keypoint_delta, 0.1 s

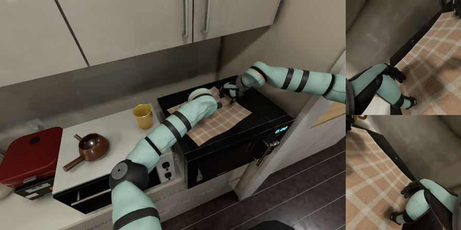R 219 495 569, 0 100 0, -53 0 85, 48, tips 12 9 104, 18 70 105, 3 69 105. L 23 495 444, -1 100 0, 54 1 -84, 47, tips 12 -10 104, 18 -69 105, 4 -70 105. Camera 507, -5 71 70, 100 7 0

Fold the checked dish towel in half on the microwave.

R500502501496500505503501493t501505501i500496501m500497501 L499504501497499504504500494t501496500i500504500m500503500
